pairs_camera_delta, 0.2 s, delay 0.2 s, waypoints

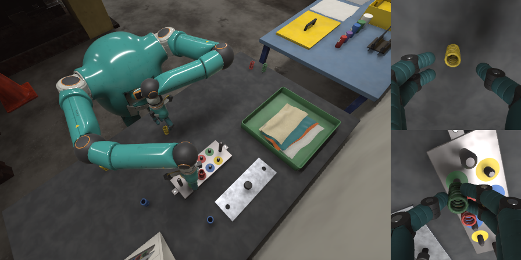R -16 190 688, 5 52 85, -38 -78 49, 15, tips 0 -17 146, 12 13 146, -12 16 147. L -145 -26 837, 6 52 85, 76 53 -37, 49, tips 0 34 145, 12 -33 146, -12 -33 146. Base. Camera 777, -5 -51 -86

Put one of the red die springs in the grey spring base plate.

R: position x=+1 y=+12 z=+21 grip=-14 thumb thumb_x=+0 thumb_y=+9 thumb_z=-3 index index_x=+0 index_y=-4 index_z=-1 middle middle_x=+0 middle_y=-10 middle_z=-4 | L: position x=+0 y=+20 z=+33 grip=+1 thumb thumb_x=+0 thumb_y=-1 thumb_z=+0 index index_x=+0 index_y=+0 index_z=+0 middle middle_x=+0 middle_y=+0 middle_z=+0 | base forward=+0 left=+0 turn_left=+0.0
